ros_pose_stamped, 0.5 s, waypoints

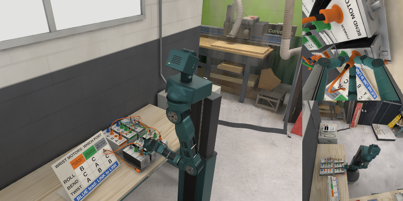R 107 -322 114, 19 -59 -79, 70 64 -31, 16, tips 0 -19 151, 11 6 150, -16 9 151. Base. Camera 852 757 1252, -54 -69 -48, -78 62 -2
pose: {position: {x: 0.1069, y: -0.3217, z: 0.1137}, orientation: {x: 0.337, y: 0.884, z: -0.255, w: 0.203}}
gripper: {position: 0.0164}
thumb: {thumb_x: 0.0000, thumb_y: -0.0187, thumb_z: 0.1513}
index: {index_x: 0.0110, index_y: 0.0064, index_z: 0.1497}
middle: {middle_x: -0.0157, middle_y: 0.0091, middle_z: 0.1509}
base: {forward: 0.0000, left: 0.0000, turn_left: 0.000}

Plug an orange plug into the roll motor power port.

pose: {position: {x: 0.1068, y: -0.3213, z: 0.1130}, orientation: {x: 0.337, y: 0.884, z: -0.254, w: 0.202}}
gripper: {position: 0.0007}
thumb: {thumb_x: -0.0010, thumb_y: -0.0041, thumb_z: 0.1448}
index: {index_x: 0.0055, index_y: 0.0029, index_z: 0.1472}
middle: {middle_x: -0.0002, middle_y: -0.0064, middle_z: 0.1404}
base: {forward: 0.0001, left: 0.0000, turn_left: 0.000}
